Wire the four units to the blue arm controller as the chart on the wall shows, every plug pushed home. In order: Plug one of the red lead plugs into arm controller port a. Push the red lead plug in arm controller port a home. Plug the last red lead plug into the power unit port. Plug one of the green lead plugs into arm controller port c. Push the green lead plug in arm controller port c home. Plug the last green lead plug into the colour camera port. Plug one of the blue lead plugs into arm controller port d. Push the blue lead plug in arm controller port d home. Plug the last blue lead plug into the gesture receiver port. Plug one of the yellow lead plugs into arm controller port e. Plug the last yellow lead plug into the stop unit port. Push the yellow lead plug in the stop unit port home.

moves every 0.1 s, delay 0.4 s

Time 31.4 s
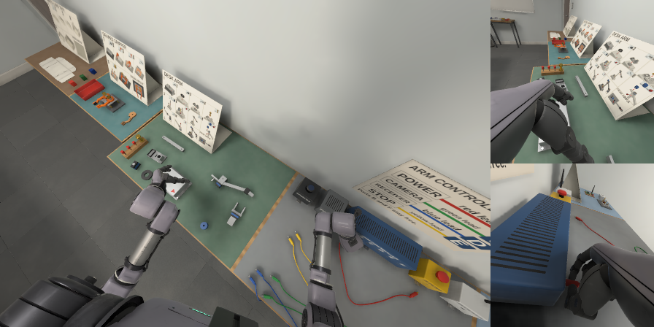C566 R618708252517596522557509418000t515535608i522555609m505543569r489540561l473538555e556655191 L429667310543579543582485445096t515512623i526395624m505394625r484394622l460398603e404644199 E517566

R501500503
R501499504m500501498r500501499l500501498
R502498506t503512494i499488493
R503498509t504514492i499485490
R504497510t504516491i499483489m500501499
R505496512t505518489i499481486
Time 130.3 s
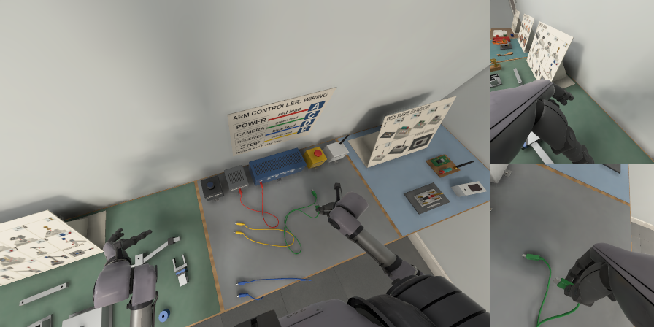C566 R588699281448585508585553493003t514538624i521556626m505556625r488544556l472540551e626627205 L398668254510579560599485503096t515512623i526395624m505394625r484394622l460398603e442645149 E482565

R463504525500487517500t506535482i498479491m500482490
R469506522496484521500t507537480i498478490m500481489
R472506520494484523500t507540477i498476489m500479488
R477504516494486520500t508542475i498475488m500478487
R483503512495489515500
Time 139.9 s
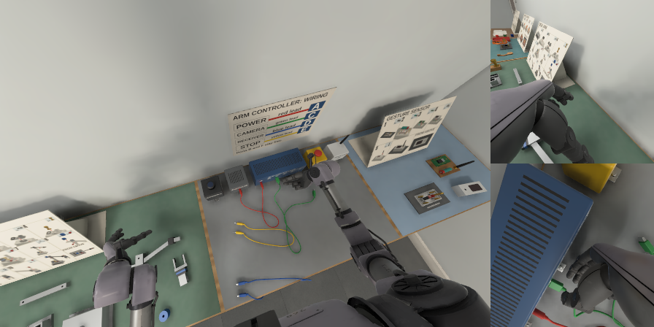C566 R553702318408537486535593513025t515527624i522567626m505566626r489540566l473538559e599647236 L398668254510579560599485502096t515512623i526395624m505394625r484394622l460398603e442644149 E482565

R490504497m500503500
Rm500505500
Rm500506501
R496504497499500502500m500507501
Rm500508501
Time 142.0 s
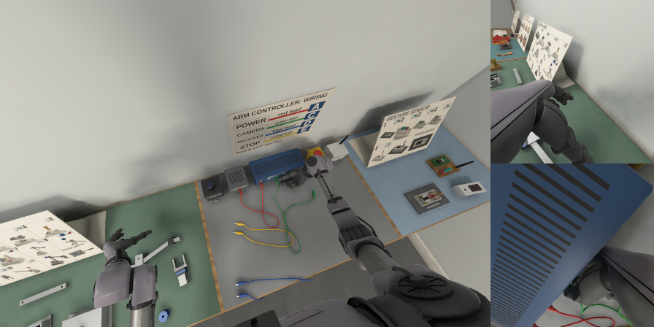C566 R547705319406524477523597505009t515537625i522560625m505561625r489540566l473538559e592647247 L398668254510579560599485502096t515512623i526395624m505394625r484394622l460398603e442645149 E482565

Rr500500497l500500498
Rl500500498
Ri498477489m500482490r500500497l500500498
hold
Rr500501497l500501498
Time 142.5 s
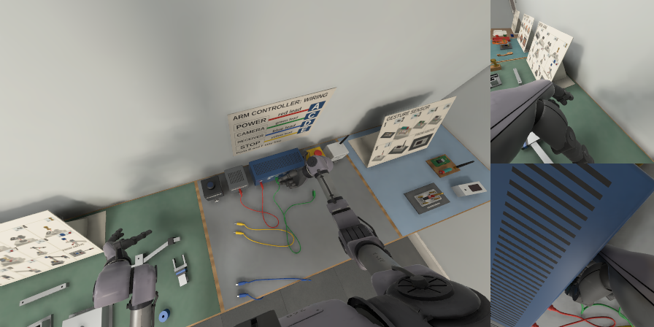C566 R547705319405523477522597504003t514540623i521558625m505559624r489540562l473538556e592647247 L398668254510579560599485502096t515512623i526395624m505394625r484394622l460398603e442645149 E482565

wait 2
R498501500t507537478r500501498l500501498
R497500501
R496499503
R495499505r500502499l500501499
R494498506
R494497507
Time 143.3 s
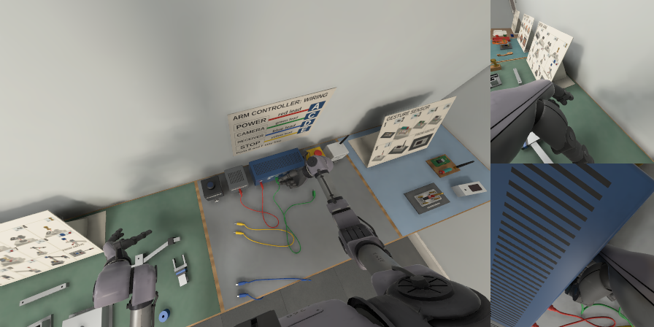C566 R547705319405522477522597504003t514540623i521558625m505559624r488541557l473539553e592647248 L398668254510579560599485502096t515512623i526395624m505394625r484394622l460398603e442644149 E482565

R493496507
R493495507
hold
hold
R494498508
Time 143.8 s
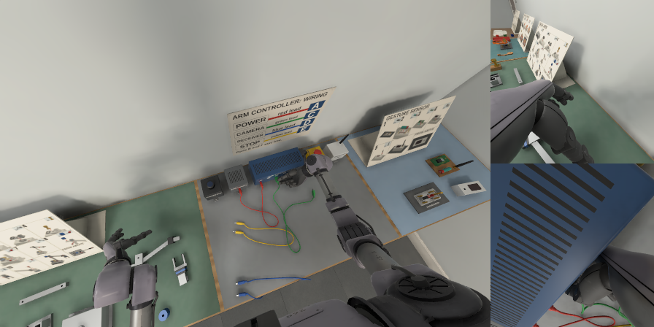C566 R546705319405523477522597503003t514540623i521558625m505559624r488543555l472540551e591647249 L398668254510579560599485502096t515512623i526395624m505394625r484394622l460398603e442644149 E482565

hold
R494498507
hold
hold
R496499504501500501500t505520491i499488495m500490495
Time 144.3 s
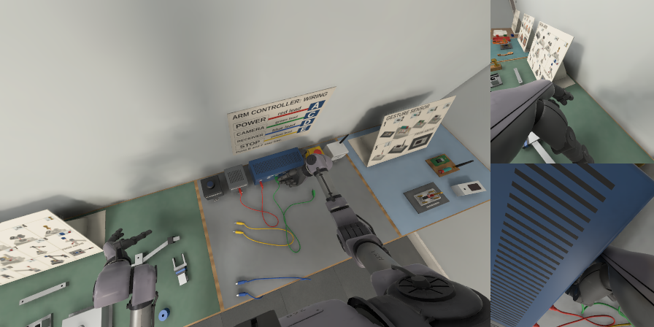C566 R546705320405523477523597503003t514540623i521558625m505559624r488543555l472540551e591647250 L398668253510579560599485502096t515512623i526395624m505394625r484394622l460398603e442644149 E482565

R498499502500500500500t501500500i500499500m500499500
R499499502500500500500t500499500i500501500m500501500
R499499502
R505498503t500500499i500501500m500501500
R512496503501501499500
R518492500504503494500t500495500i500504500m500504500
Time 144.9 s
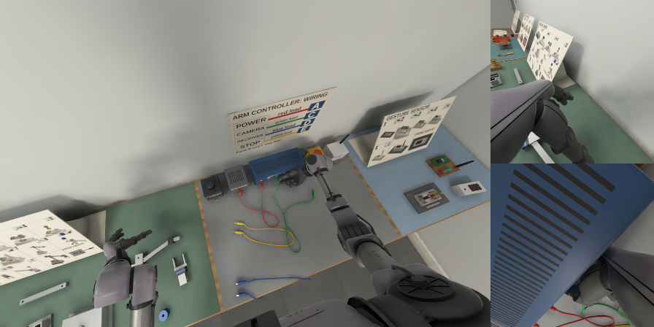C566 R547705319405522476522597503005t514539623i521559625m505559624r488543555l472540551e591647249 L398668254510579560599485502096t515512623i526395624m505394625r484394622l460398603e442644149 E482565

R518489495509505488500t501490501i501507499m500508500r500498505l500499504
R511487487514508481500i501505499m500507500r500497506
R502485482519510476500t501494501i500503500m500503501r500499506l500499504
R497484479521511474500m500499500r500499506l500499504
R496485480522512474500m500498500r500499505l500499504
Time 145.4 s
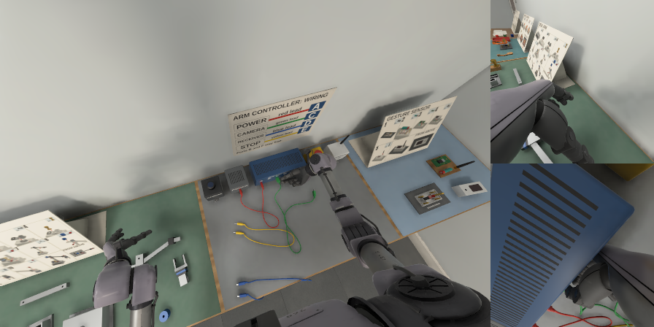C566 R551703320406526479525597505009t514537623i522561626m505562625r488543555l472540551e595646248 L398668254510579560599485502096t515512623i526395624m505394625r484394622l460398603e442645148 E482565

R497485481522513474500m500498500l500499504
R497487481520512476500t501499500l500499502
R497490485515509481500l500499501
R498494490510506487500
R499498496505503493500
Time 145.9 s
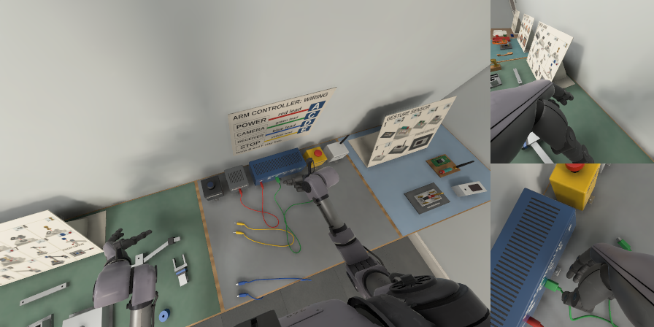C566 R555697313424565509564572526024t514528624i522567626m505567625r489540564l473539557e591651221 L398668254510579560599485502096t515512623i526395624m505394625r484394622l460398603e442644149 E482565

hold
R500500500
hold
R501500499t500502500i500498500m500499500
R509501496500502497500t500505499i500497499m500497499
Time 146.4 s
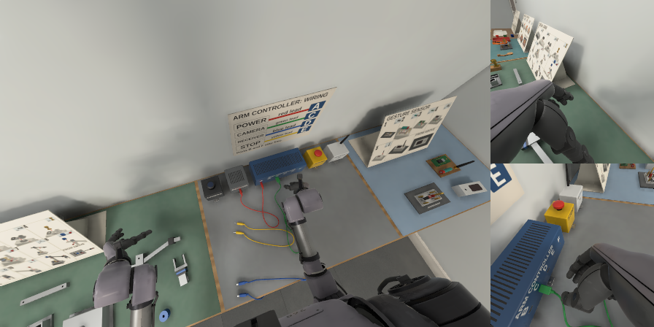C566 R555692307449578535586543529025t515527624i522567626m505566625r489540566l473538559e566653202 L398668254510579560599485502096t515512623i526395624m505394625r484394622l460398603e442645149 E482565

R520502492500504494500t500501500i500498500m500499500
R531502486499507492500
R539503482499508490500t500499500
R547503479499509487500
R553504477498511485500
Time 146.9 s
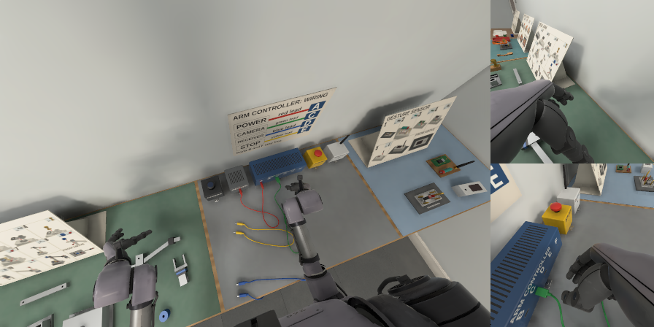C566 R557693306452580537587540527020t515530624i522565625m505565625r489540566l473538559e566653201 L398668254510579560599485502096t515512623i526395624m505394625r484394622l460398603e442644149 E482565

R556504476498512484500
R556504476499512484500
R557504475499512484500
R556504476499511484500
R556505476498511484500
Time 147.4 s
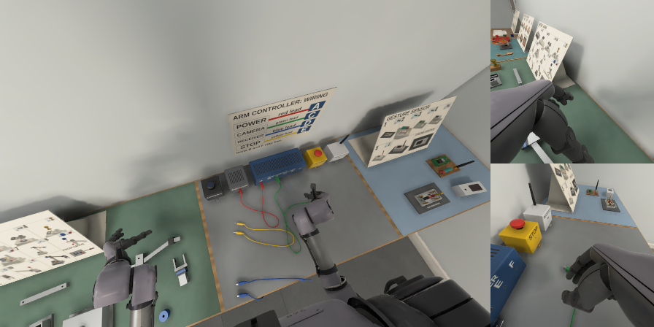C566 R582695296476588541597521511021t515529624i522565626m505565625r489540566l473538559e580649194 L398668254510579560599485502096t515512623i526395624m505394625r484394622l460398603e442644149 E482565

R555505476498512484500
R555505476499512484500
R555505477499511484500
R550505479499510486500
R543504482499509488500
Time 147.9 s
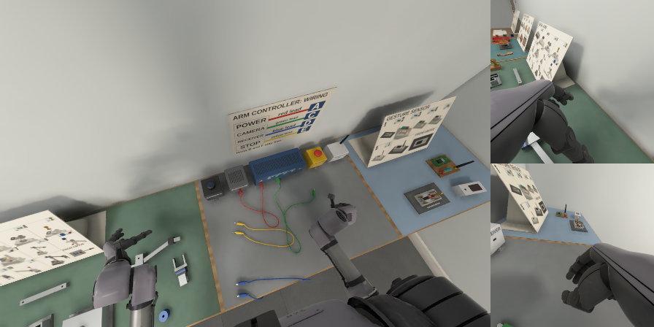C566 R613697284510591540599493491021t515529624i522565626m505565625r489540566l473538559e600640189 L398668254511579560599485502096t515512623i526395624m505394625r484394622l460398603e442644149 E482565

R534503485499508490500
R525503489499506492500
R513502494
hold
R501500500
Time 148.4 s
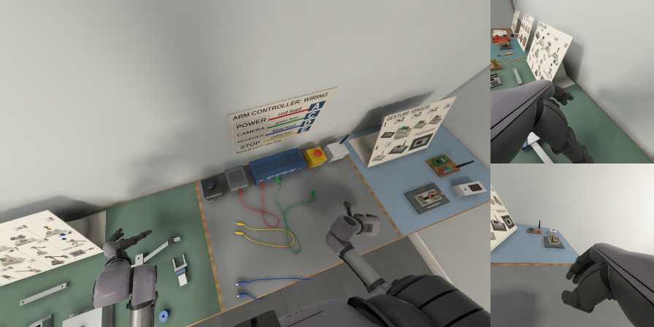C566 R640699272540585534591468474021t515529624i522565626m505565625r489540566l473538559e613633191 L398668254510579560599485502096t515512623i526395624m505394625r484394622l460398603e442644149 E482565

hold
B500501501
R499500500 B500507505
B499518514
B497532525
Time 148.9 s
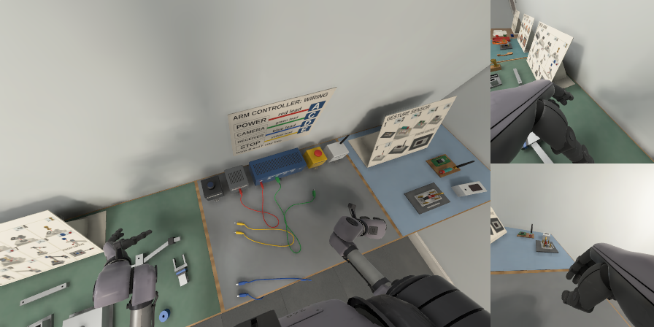C566 R646699270545583532588463470021t515529624i522565626m505565625r489540566l473538559e615632192 L398668254510579560599485502096t515512623i526395624m505394625r484394622l460398603e442644149 E482565

B496544535
B495554543
B494561549
B493564551
B493565552
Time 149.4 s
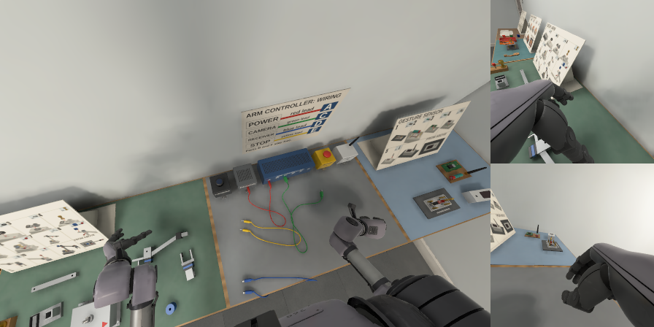C566 R646699270545583532588463470021t515529624i522565626m505565625r489540566l473538559e617632192 L398668254510579560599485503096t515512623i526395624m505394625r484394622l460398603e443645150 E482565

B493562550
B494558547
B495550541
B497539531
B498528522
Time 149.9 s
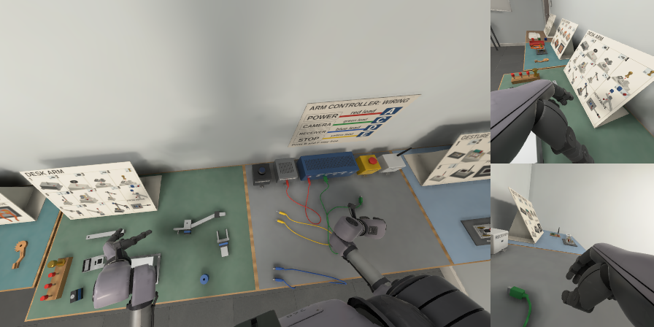C566 R645700270545583532588463470021t515529624i522565626m505565625r489540566l473538559e618632191 L398667254510579560599485502096t515512623i526395624m505394625r484394622l460398603e444644151 E482565

B499515512
hold
hold
hold
hold
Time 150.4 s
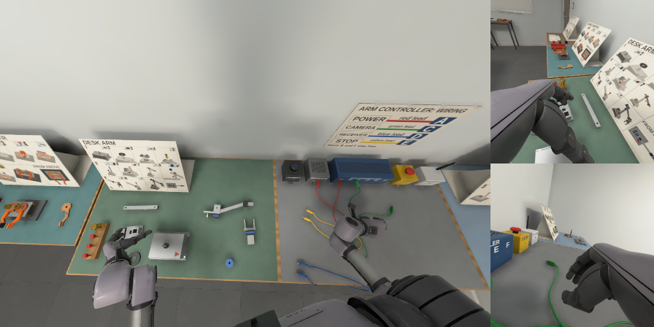C566 R645700270545583532588463470021t515529624i522565626m505565625r489540566l473538559e616632192 L398667254510579560599485502096t515512623i526395624m505394625r484394622l460398603e442644149 E482565

hold
hold
R501500500
R506499500500501499500
R513498500500502498500
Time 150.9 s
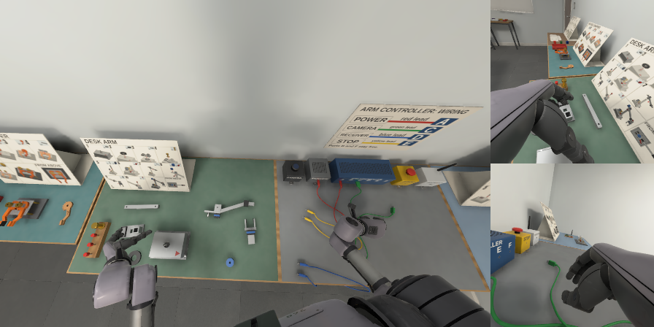C566 R645700270545583532588463470021t515529624i522565626m505565625r489540566l473538559e615632192 L398668254510579560599485502096t515512623i526395624m505394625r484394622l460398603e442644149 E482565

R525496501500504496500
R536494501500505495500
R546497502499505497500
R550503501498505501500
R549507501497505504500
R541509501497503507500
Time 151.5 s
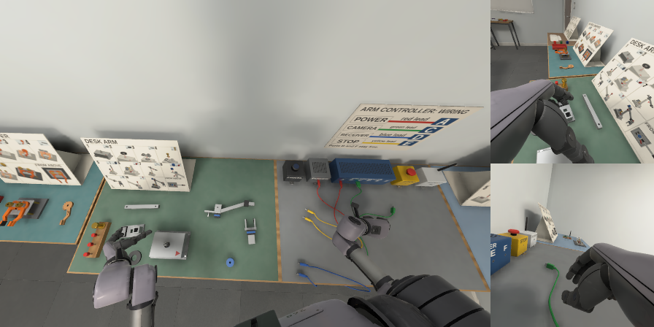C566 R653698270550581530585460467021t515529624i522565626m505565625r489540566l473538559e621629196 L398668254510579560599485502096t515512623i526395624m505394625r484394622l460398603e442644149 E482565

R529509501498502507500
R518506500499501505500
R508503500499501502500
hold
hold
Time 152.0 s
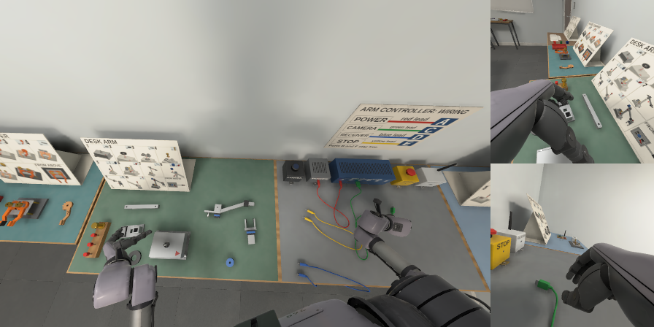C566 R675701271548584524585462462021t515529624i522565626m505565625r489540566l473538559e630622204 L398668254510579560599485502096t515512623i526395624m505394625r484394622l460398603e442644149 E482565

hold
R503501506496501502500
R507502513491504504500
R512502523485507507500
R515505527481509509500
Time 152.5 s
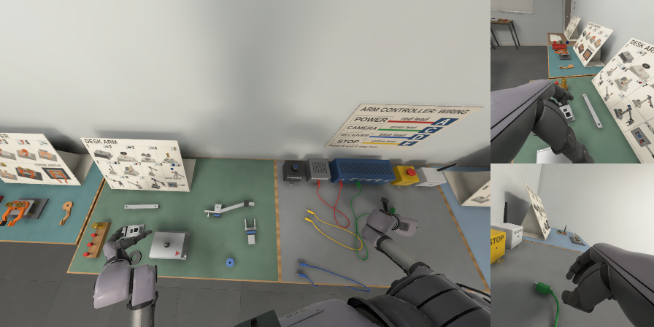C566 R680702271545586522586465462021t515529624i522565626m505565625r489540566l473538559e633620207 L398668254510579560599485502096t515512623i526395624m505394625r484394622l460398603e442644149 E482565

R513510523483508509500
R507515514488506506500
R503517505
R500515501
R499509499
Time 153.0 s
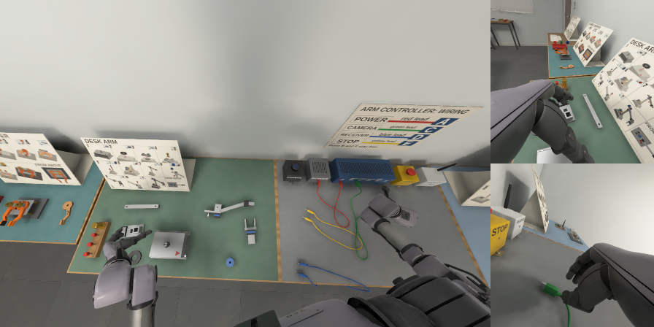C566 R684704278538593501585465461021t515529624i522565626m505565625r489540566l473538559e630625219 L398668254510579560599485502096t515512623i526395624m505394625r484394622l460398603e442645149 E482565

R500503499500500500500
R500502499t500498501
hold
Rt500498501i500497500m500498500
Rt500502501i499494500m500495500
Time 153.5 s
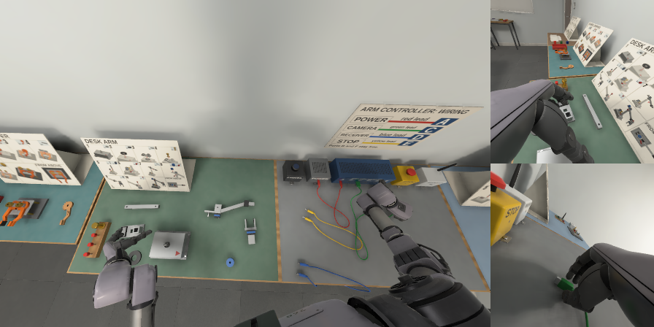C566 R686711281532594489585466460019t515530624i522565626m505565625r489540566l473538559e622633231 L398668254510579560599485502096t515512623i526395624m505394625r484394622l460398603e442645149 E482565

Rt500503501
Ri499494500m500495500
Rt500504500i499494500m500495500
Rt500505500i499494500m500495500
Rt500500499i500498499m500495500
Rt501505498i500495498m500498498
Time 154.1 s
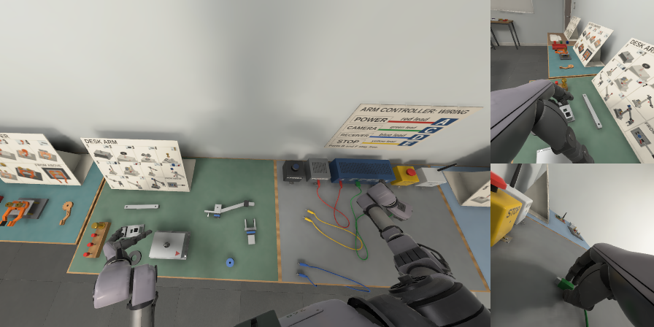C566 R686711282532594489585467460013t515532624i522560626m505561625r489540566l473538559e622633231 L398668254510579560599485502096t515512623i526395624m505394625r484394622l460398603e442645149 E482565

Rt502514495i499491496m500494496r500500498l500500498
Rt502523492i499488496m500492495r500500497
Rt502524491i499487495m500491496l500500497
R500497500t502522491r500500497
R500492500r500500497l500500498
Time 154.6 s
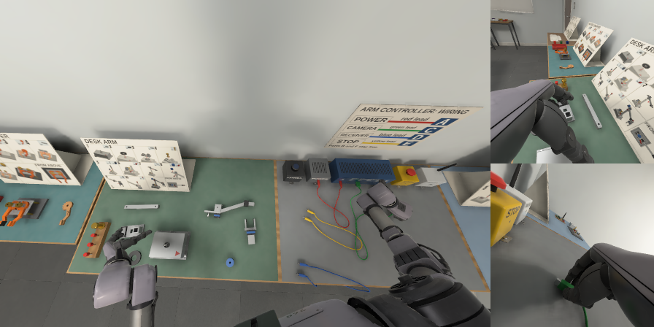C566 R686711281532594489585466460008t515534624i521556626m505556626r489540566l473538559e622633231 L398668254510579560599485502096t515512623i526395624m505394625r484394622l460398603e442645149 E482565

R500485501l500500498
R500480501t503521492r500500497l500500498
R500482500
R501488500500500501500r500501497l500501498
R500495500
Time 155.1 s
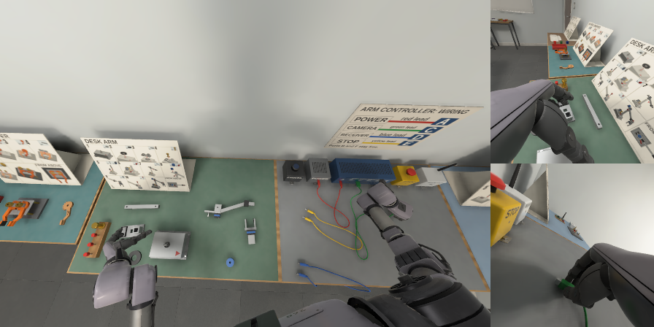C566 R686710281532594489585466460005t515536624i521555626m505556625r489540561l473537556e623632230 L398668254510579560599485502096t515512623i526395624m505394625r484394622l460398603e442644149 E482565

R500498500
Rr500501499l500501498
hold
hold
Rr500501499l500501499
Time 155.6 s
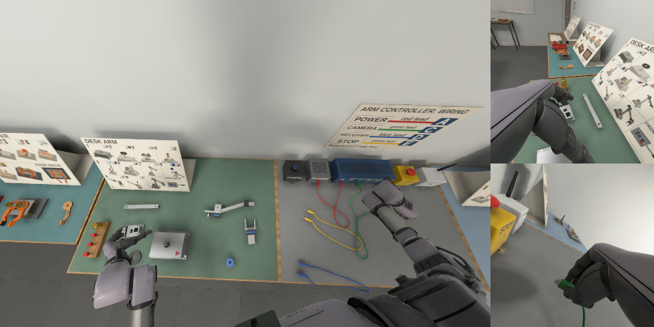C566 R686702282532594489585467460005t515536624i521555626m505556625r488541557l473538553e629626227 L398668254510579560599485502096t515512623i526395624m505394625r484394622l460398603e442644149 E482565

hold
R501500500
hold
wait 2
R493499501502499499500t505532484i498481491m500486492l500500501
R483498502505499499500t507539478i498477488m500482489
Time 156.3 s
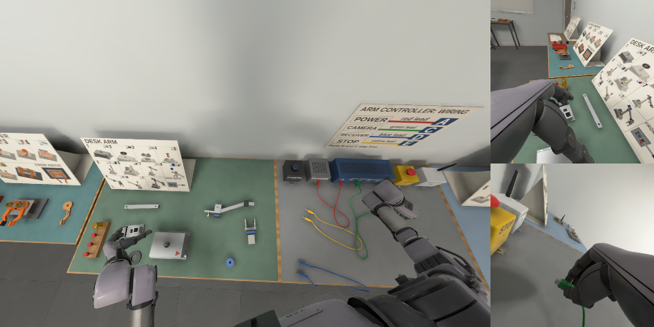C566 R686702281531594489586467460005t515536624i521555626m505556625r488543556l472540551e629626227 L398668254510579560599485502096t515512623i526395624m505394625r484394622l460398603e442645149 E482565

R467497502508498498500t507540477m500481489
R454496504512497498500t507540477i498476488
R444496505514497497500l500500499
R441496505515497497500
R439496506516496498500
R440496506515496499500
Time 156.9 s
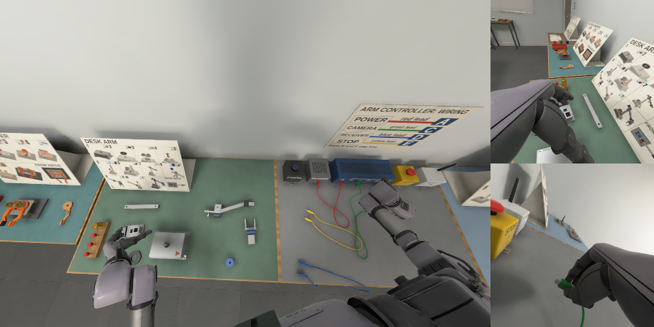C566 R679701283533594496586468459004t515537624i521555625m505556624r488543556l472540551e630625223 L398668254510579560599485502096t515512623i526395624m505394625r484394622l460398603e442645149 E482565

R439496506514495503500
R439497507512494507500
R441498507510493511500
R442498508508492514500
R443499508506491519500
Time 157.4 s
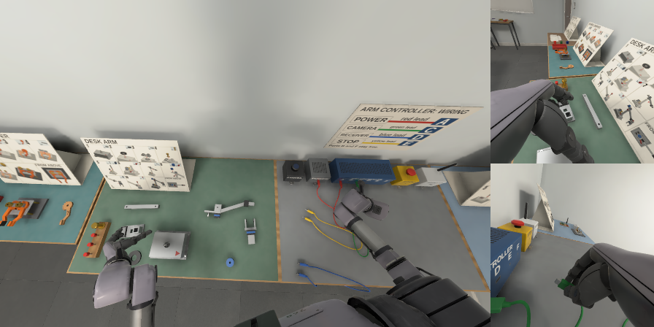C566 R649698286537590523587475457004t515537624i521555626m505556624r488543556l472540550e620634210 L398668254510579560599485503096t515512623i526395624m505394625r484394622l460398603e442645149 E482565

R444500508504490522500
R448501507502490524500
R452502507501489526500
R456503507499488527500
R459503507498488527500
